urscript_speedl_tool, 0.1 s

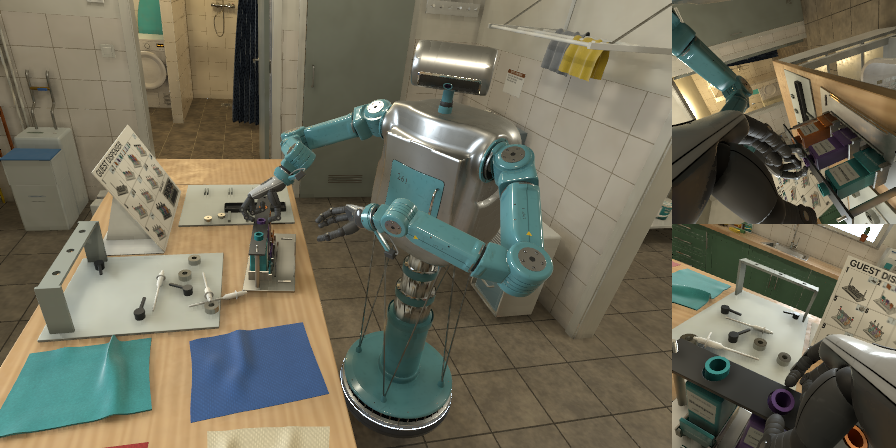R -167 605 1037, 2 93 -37, -100 0 -7, 23, tips 16 21 107, 17 72 108, 6 45 63. L 8 540 914, -88 47 -3, 5 2 -100, 59, tips 15 -10 125, 24 -84 126, 7 -84 126. Base. Camera 740, 4 49 87, 100 -8 0

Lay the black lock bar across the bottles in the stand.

speedl(in_tool([-0.008, -0.002, 0.010, 0.00, 0.06, 0.01]), a=5) # right
rq_move(234) # right
set_thumb([0.000, 0.000, 0.000]) # right
set_index([0.000, 0.000, 0.000]) # right
set_middle([0.000, 0.000, 0.000]) # right
speedl(in_tool([0.000, 0.000, 0.000, 0.00, 0.00, 0.00]), a=5) # left
rq_move(97) # left
set_thumb([0.000, 0.000, 0.000]) # left
set_index([0.000, 0.000, 0.000]) # left
set_middle([0.000, 0.000, 0.000]) # left
set_base([0.000, 0.000, 0.00])
